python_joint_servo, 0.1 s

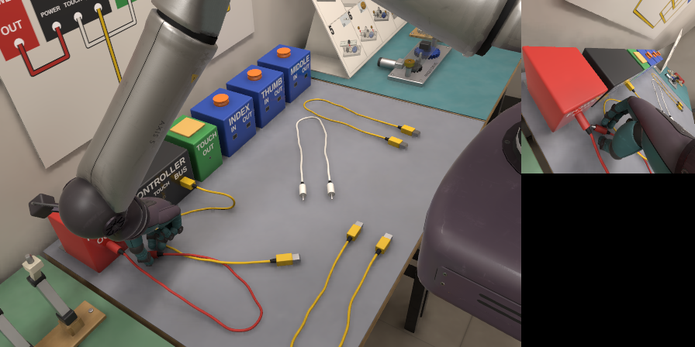R joints -17 74 29 79 100 -65 -33, 547 220 821, 1 3 -100, 51 -86 -2, 20, tips 15 30 124, 23 64 126, 6 65 125, -10 40 66, -22 39 59. Torso joints 789. Base. Camera 43 451 1394, 55 -54 -64, -75 -66 -8
arm.servo_j([-0.296, 1.292, 0.511, 1.378, 1.745, -1.136, -0.583])
arm.gripper.move(0.020)
arm.move_thumb(0.015, 0.030, 0.124)
arm.move_index(0.023, 0.064, 0.126)
arm.move_middle(0.006, 0.065, 0.125)
arm.move_ring(-0.010, 0.040, 0.066)
arm.move_little(-0.022, 0.039, 0.059)
torso.move(0.789)
base.move(0.000, 0.000, 0.000)

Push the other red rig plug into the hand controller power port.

arm.servo_j([-0.290, 1.287, 0.500, 1.407, 1.699, -1.095, -0.604])
arm.gripper.move(0.018)
arm.move_index(0.023, 0.063, 0.125)
arm.move_middle(0.006, 0.064, 0.125)
arm.move_ring(-0.010, 0.040, 0.067)
arm.move_little(-0.021, 0.039, 0.060)
